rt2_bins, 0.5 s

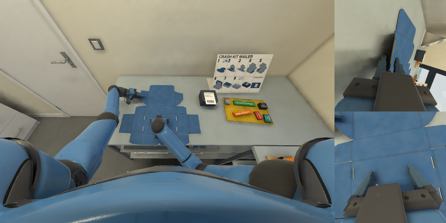R 482 52 21, 61 1 -79, 2 -100 0, 94. L 691 203 30, 25 -76 -60, -1 -62 79, 24. Base. Head 0 58. Camera 96 -1 747, 53 0 -85, 0 -100 0

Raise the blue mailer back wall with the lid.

0 128 128 128 128 128 128 0 128 129 128 127 129 128 198 128 128 128 128 128
